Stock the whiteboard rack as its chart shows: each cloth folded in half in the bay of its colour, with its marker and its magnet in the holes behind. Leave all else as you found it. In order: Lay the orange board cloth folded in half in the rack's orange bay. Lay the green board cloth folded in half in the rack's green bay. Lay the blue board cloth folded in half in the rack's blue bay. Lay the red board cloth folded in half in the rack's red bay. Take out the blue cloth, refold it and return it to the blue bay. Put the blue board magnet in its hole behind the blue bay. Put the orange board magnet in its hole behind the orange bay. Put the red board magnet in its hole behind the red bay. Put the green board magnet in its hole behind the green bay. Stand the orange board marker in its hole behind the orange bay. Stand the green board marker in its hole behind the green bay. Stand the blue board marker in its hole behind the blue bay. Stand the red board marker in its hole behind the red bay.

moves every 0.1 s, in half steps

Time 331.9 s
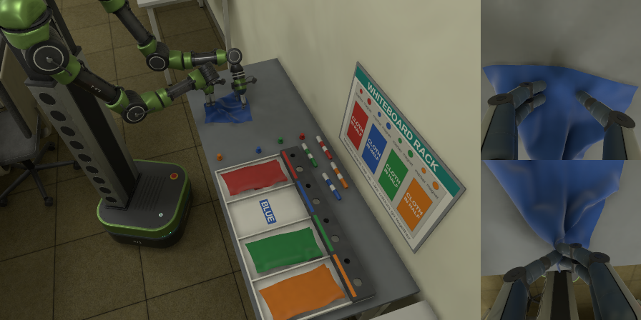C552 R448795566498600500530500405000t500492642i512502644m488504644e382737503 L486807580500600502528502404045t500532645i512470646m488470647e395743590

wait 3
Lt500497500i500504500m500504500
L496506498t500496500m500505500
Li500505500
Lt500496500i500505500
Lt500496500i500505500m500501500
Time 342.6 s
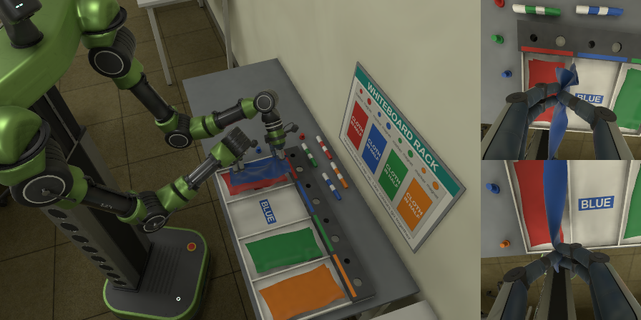C552 R484767448503600501531500405000t500492642i512502644m488504644e418739386 L523767461510599504530500404000t500504640i512491645m488489645e432743474

hold
hold
hold
hold
hold
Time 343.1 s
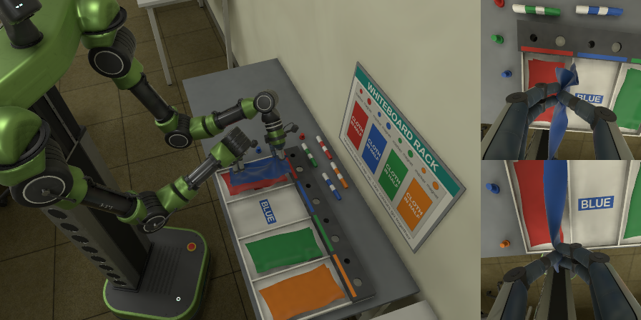C552 R484767448503600501531500405000t500492642i512502644m488504644e418739386 L523767461510599504530500404000t500504640i512491645m488489645e432743474

hold
hold
hold
hold
hold
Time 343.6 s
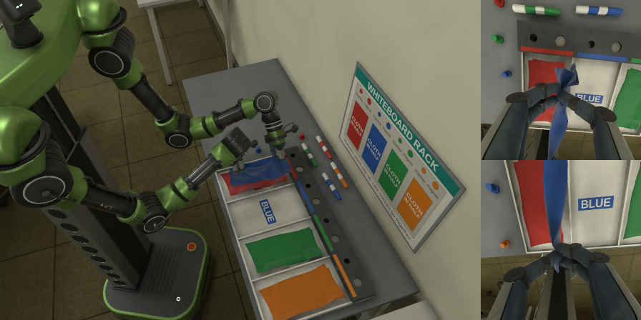C552 R484767447503600501531500405000t500492642i512502644m488504644e418739386 L523767461510599504530501404000t500504640i512491645m488489645e432743474

hold
hold
hold
R499502496 L498500497
R498506494 L498504494
R498514487503500500500 L498512487503500500500
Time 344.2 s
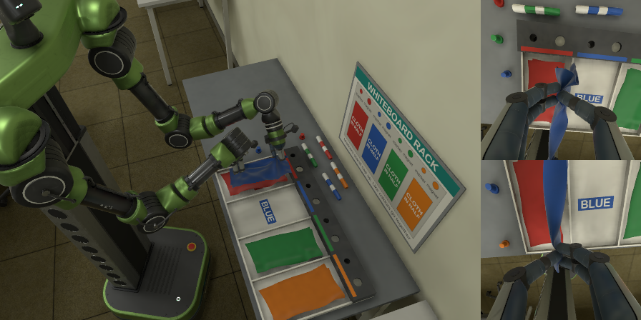C552 R484768447503600501531500405000t500492642i512502644m488504644e418739386 L523767461510599504530501404000t500504640i512491645m488489645e432743474

R496520481 L497520482
R495528476506500501500 L498526477504500499500
R497532472506502501500 L500532473504500499500
R500538473507502502500 L502536472507500500500
R503540473508500504500 L503538470508502501500
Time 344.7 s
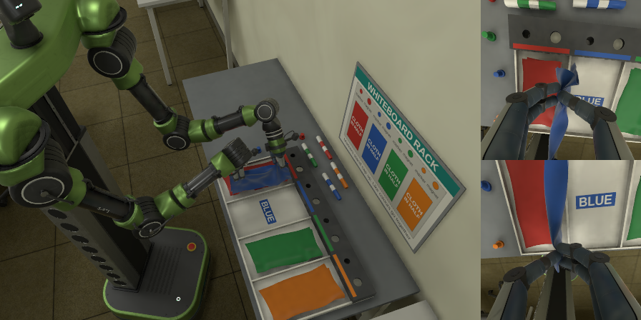C552 R484773443502600505530504405000t500492642i512502644m488504644e415741382 L523773456510599507530504405000t500504640i512491645m488489645e431743472

R506542471510500503500 L506540474508500501500
R507540472511500502500 L505540476510500503500
R506542471511500502500 L506540478510500503500
R504540472512500503500 L505540476511500502500
R506538471512500503500 L506540474511500502500
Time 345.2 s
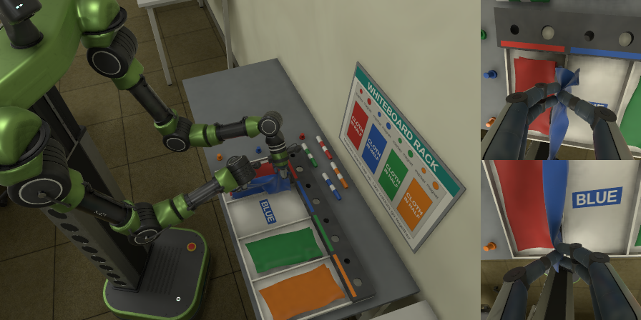C552 R485782438500599512530512405000t500492642i512502644m488504644e413742378 L525781452508599514529511405000t500504640i512491645m488489645e432743469

R508536470512500503500 L505538469512500503500
R510536466512500503500 L506536468512500503500
R509536461512500503500 L505534466512500503500
R509534459512500503500 L507532465512500503500m500517492
R508532460512500503500 L507532463512500503500
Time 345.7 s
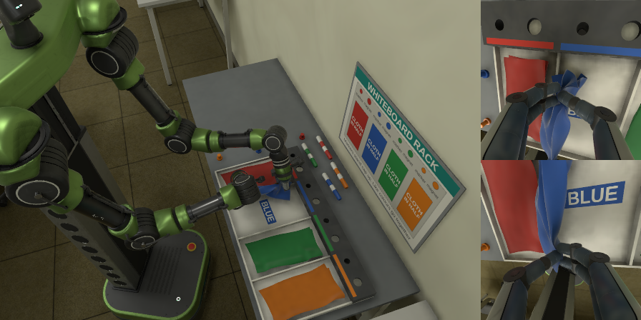C552 R487790431497598521530521407000t500492642i512502644m488504644e413743374 L527789445505597522529520406000t500504640i512491645m488489645e435741466

R509530461510500503500 L509530461511500502500
R509528461510500503500 L511526460510500503500
R511526460508500501500 L511524460508500501500
R511524460508500501500 L512522462508500501500
R511522460507500502500 L511522460508500501500
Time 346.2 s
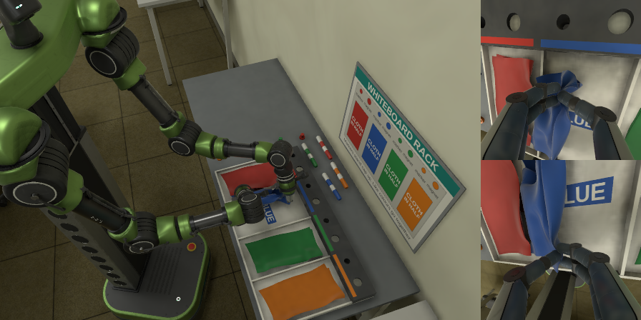C552 R490796423495596528529528409000t500492642i512502644m488504644e414743371 L529795437503595530528528408000t500504640i512491645m488489645e440739461

R511522460507500502500 L512522462507500502500
R510520463507500502500 L511520460506502501500
R510516463 L512518462506500501500
R508514467504500502500 L509516464506500501500
R508512467503500500500 L508512467
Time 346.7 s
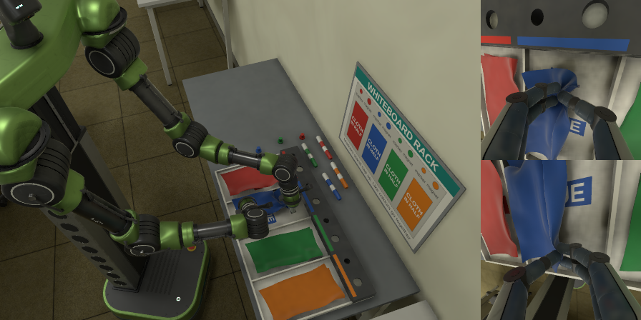C552 R492800416494594532529533410000t500492642i512502644m488504644e416742369 L532800430501594534528532410000t500504640i512491645m488489645e445735456

R507510472503500500500 L504510472503500500500
R506506478 L504506478
R504504485 L501504484
R502502489 L499502491
hold
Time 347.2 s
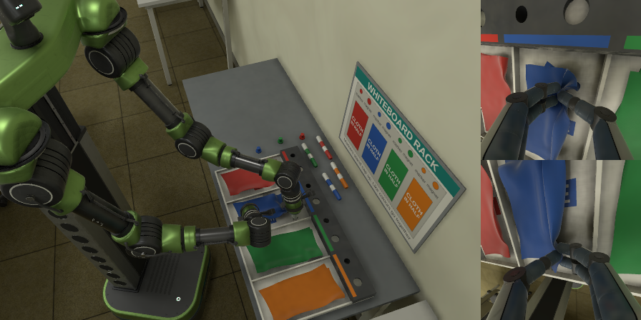C552 R494802411493594534529534411000t500492642i512502644m488504644e418742367 L533802425501593536528534410000t500504640i512491645m488489645e448732453

hold
hold
hold
hold
hold
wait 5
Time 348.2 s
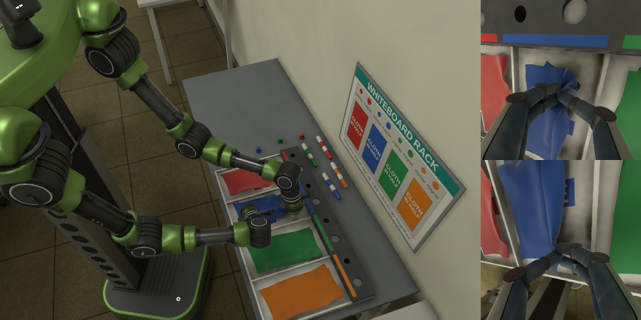C552 R494802410493594534529534410000t500492642i512502644m488504644e418742367 L533802425501593536528534410000t500504640i512491645m488489645e448732453

hold
hold
hold
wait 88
R499500496 L500500497
R501502492 L501502494
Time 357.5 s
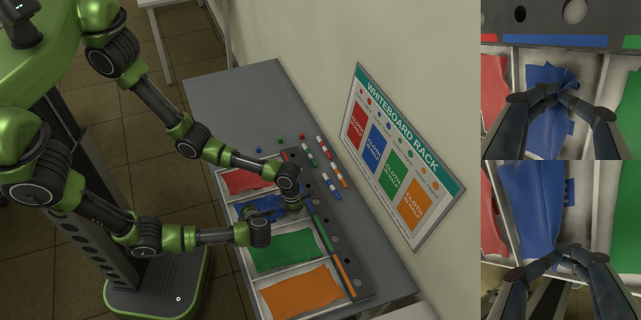C552 R494802410493594534529534410000t500492642i512502644m488504644e418742367 L533802425501593536528534410000t500504640i512491645m488489645e448732453

R502504489 L501504492
R502504489 L502504493
R501504492
L499500498
hold
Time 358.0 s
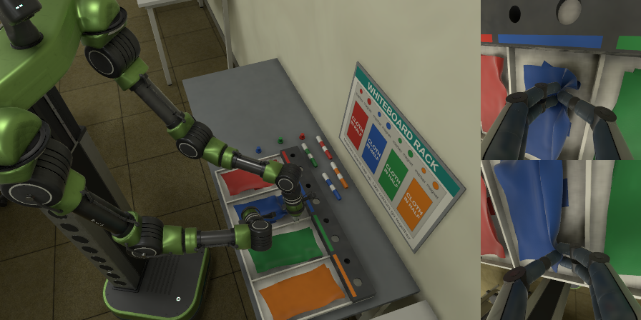C552 R494803408493594534529534411000t500492642i512502644m488504644e418741367 L534803424501593536528534410000t500504640i512491645m488489645e449731452

R497498500
hold
hold
hold
hold
L497500502
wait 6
R500496500t500516491i500487493m500489494 L498496501t500488494i500514494m500514494
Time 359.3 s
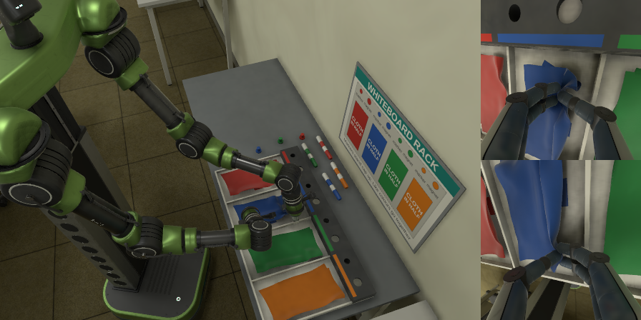C552 R494803408493594534529534410000t500492642i512502644m488504644e418741367 L534803424501593536528534410000t500504640i512491645m488489645e449732452

R500494500t500501499i500503499m500503500 L498494501t500503500i500501498m500501498
R499490498t500484503i500520502m500519503 L497490500t500520505i500486501m500487501
R499488498t500478504i500524503m500525503 L497490500t500526506i500480502m500482502
R498486497t500479503i500523502m500522502 L498486497t500524504i500480502m500482502
R498484497t500489501 L498482497t500512501i500489501m500490501
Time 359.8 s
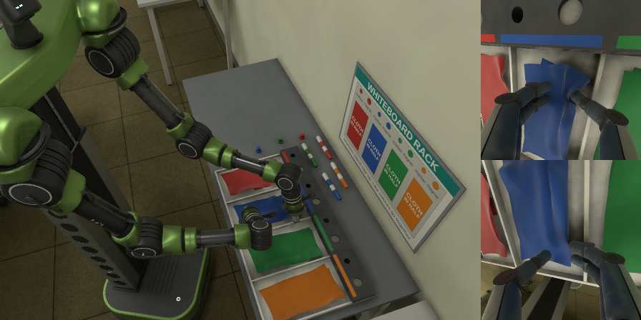C552 R495802408493594534529534410033t500474645i512524647m488525647e418741367 L533801424501593536528534410035t500527645i512475646m488475647e449732452

R498474497i500506500m500504500 L498470497t500504500
R496464498 L499458498
R497458500 L500456500
R497458500 L500460503
R498462501497500500500 L499468506494500499500
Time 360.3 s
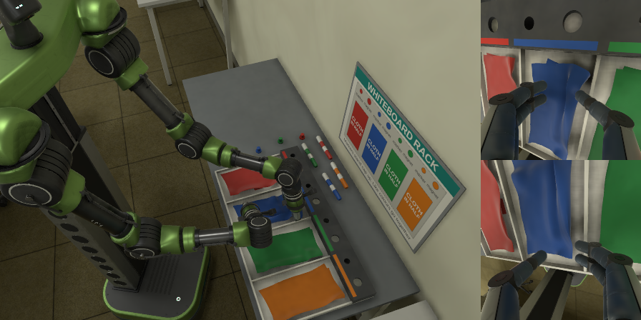C552 R494795407493594534529534410042t500470645i512529647m488529647e417742366 L534794423501593536528534410043t500531645i512471646m488471647e448732452

R498466501494500499500 L498472507490500497500
R498468504489500498500 L495478511485500496500
R496470505483500497500 L496480515481500494500
R496474508479500495500 L493484520477500492500
R496476508478500496500 L495484524474500492500
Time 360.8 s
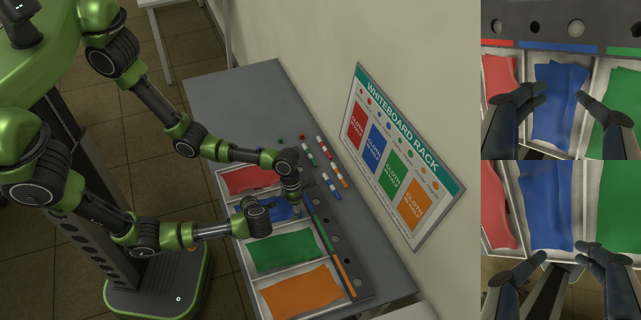C552 R494789408495597525529526408042t500470645i512529647m488529647e416742368 L533790425504597525529523407043t500531645i512471646m488471647e445735457

R496480508475500496500 L492488526471500491500
R496484508475500496500 L494490526469500491500
R495490506478498496500 L495494524474500492500
R495494506482498496500 L496496518480500493500
L495498511
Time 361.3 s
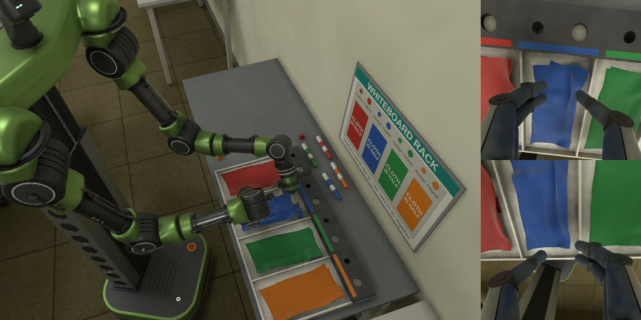C552 R494786409497600509530510405042t500470645i512529647m488529647e416742370 L532788430510599506529503404043t500531645i512471646m488471647e438740463

hold
L497500500497500500500
hold
hold
hold
L499498508504498502500
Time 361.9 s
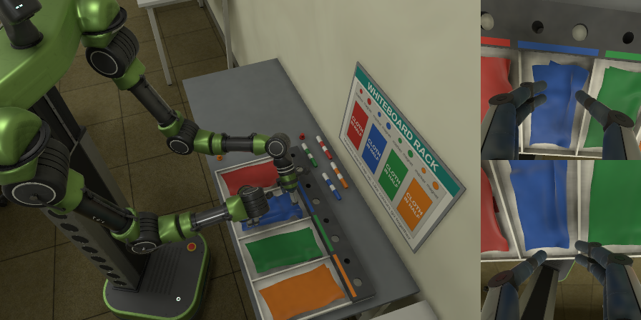C552 R493786409498600507530507405042t500470645i512529647m488529647e416742371 L532789430511599503529500404043t500531645i512471646m488471647e437740464

L502498516508494504500
L506500528515490507500
L509500536520486507500
L512504541526484508500
L512506541527484510500
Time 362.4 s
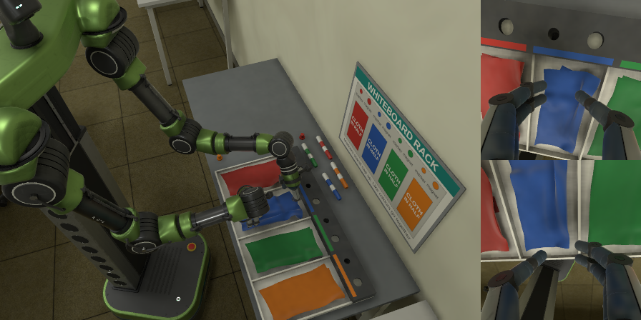C552 R493786409498600507530507405042t500470645i512529647m488529647e416742371 L534789436506599514536511407043t500531645i512471646m488471647e440739464

L513510538527484510500
L512512533526486508500
L510518527523490508500
L511520522522492506500
L511526515519494506500
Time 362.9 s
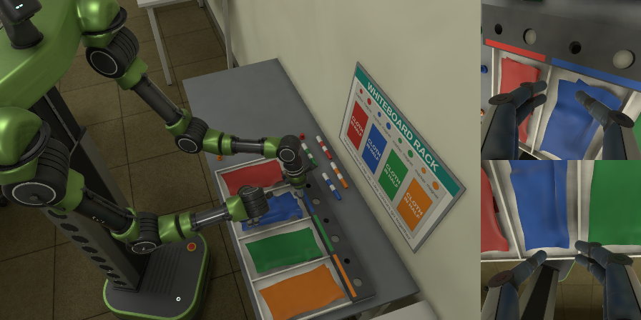C552 R493786409498600507530507405042t500470645i512529647m488529647e416742371 L536792443498595530542528414043t500531645i512471646m488471647e446735461

L510528510516496505500
L508534507514498505500
L504538505512500503500
L500534503
L498526501
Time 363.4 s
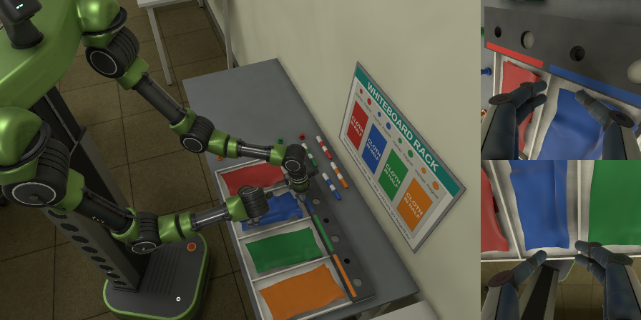C552 R493786409498600507530507405042t500470645i512529647m488529647e416742371 L538799445493591541543540419043t500531645i512471646m488471647e451732459

L498516501503500500500
hold
hold
hold
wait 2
L499504498
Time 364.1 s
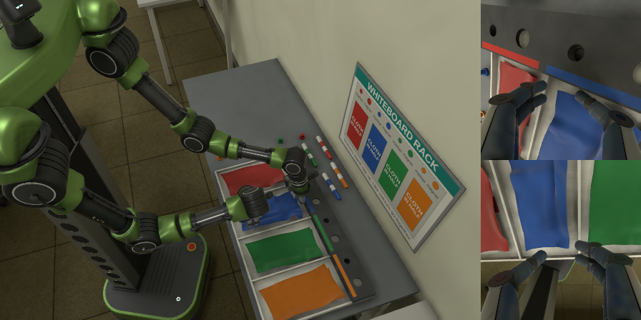C552 R493786409498600507530507405042t500470645i512529647m488529647e416742371 L538802445493590542543541420043t500531645i512471646m488471647e452731458

L498508497
L498510497
L498508497
hold
hold
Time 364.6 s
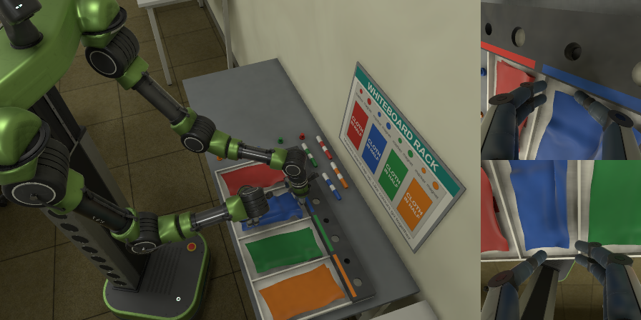C552 R493786409498600507530507405042t500470645i512529647m488529647e416742371 L538803445493590542543541419041t500529645i512471646m488471647e452731458

Lt500502501
R500500500
Lt500503501
hold
L495504504t500504501
L493504508
L491504514t500505501
L488504521
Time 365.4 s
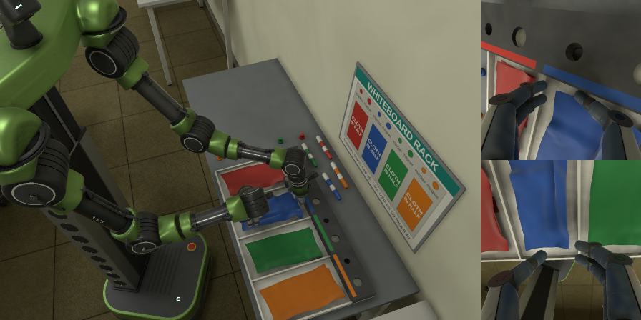C552 R493786409498600507530507405042t500470645i512529647m488529647e416742371 L538803445494591542543540419042t500530645i512471646m488471647e452731458

L487504527t500504501
L487506529
L485506531
L485506531
L486504528t500503501
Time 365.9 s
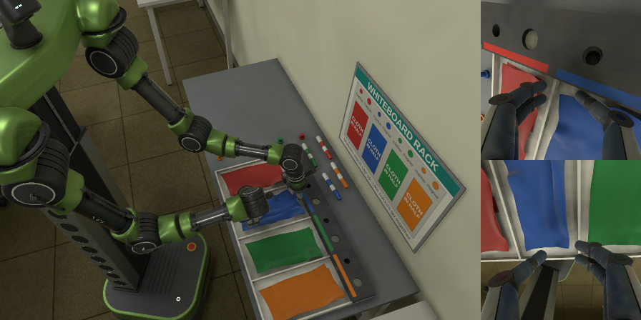C552 R493786409498600507530507405042t500470645i512529647m488529647e416742371 L536803451494591542543540419043t500531645i512471646m488471647e449733461

L486504522
L490504517
hold
Lt500502501
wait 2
L495502504t500501501
L495496504500500500500
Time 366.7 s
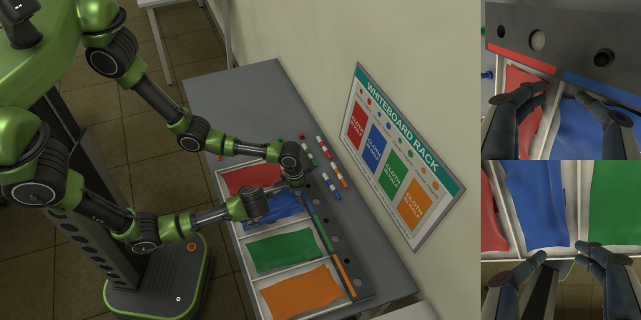C552 R493786409498600507530507405042t500470645i512529647m488529647e416742371 L535803453494591542543540419043t500531646i512471646m488471647e448734462

L494484502496500498500
L494472495490500497500t500501500
L501470477482502499500t500499499
L508476460477504502500
L519486441475508506500
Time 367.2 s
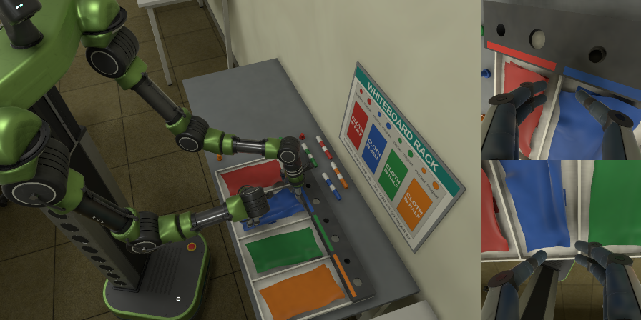C552 R494786409498600507530507405042t500470645i512529647m488529647e416742371 L535799451495593536543534416044t500531646i512471646m488471647e446735463

L526492434473512510500t500499500
L523498444472514513500
L515498462471512514500
L506502481469510512500
L500504493471506511500
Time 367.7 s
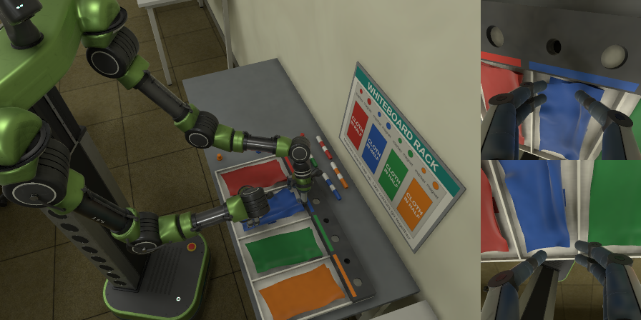C552 R494786409498600507530507405042t500470645i512529647m488529647e416742371 L540799440489598518534520408042t500530646i512471646m488471647e456729462

L496510501473504510500
L496512501474504512500
L494514502477504509500
L496510501481502509500
L496508501486500505500
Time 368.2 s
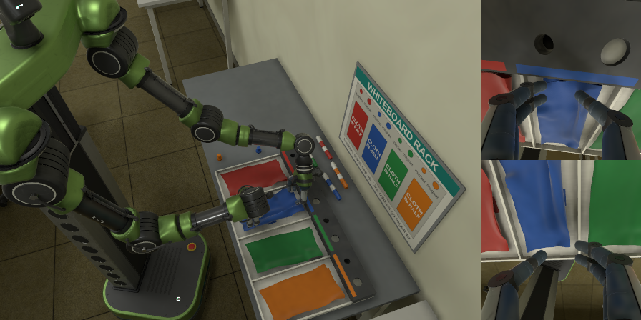C552 R494786409498600507530507405042t500470645i512529647m488529647e416742371 L539802439481598499529504404042t500530646i512471646m488471647e460726466

R497498500
hold
L497498500500500500500
hold
hold
L496504501498500501500
